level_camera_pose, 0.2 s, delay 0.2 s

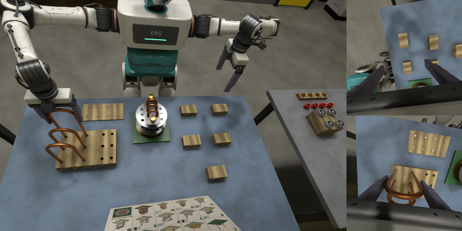R -333 681 375, 0 100 0, 99 0 14, 101. L 322 591 606, 0 100 0, 14 0 -99, 128. Base. Camera 872, 12 84 53, 99 -15 0
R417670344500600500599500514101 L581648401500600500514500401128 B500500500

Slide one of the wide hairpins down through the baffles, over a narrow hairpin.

R424652345500600500599500514090 L581648402500600500514500401128
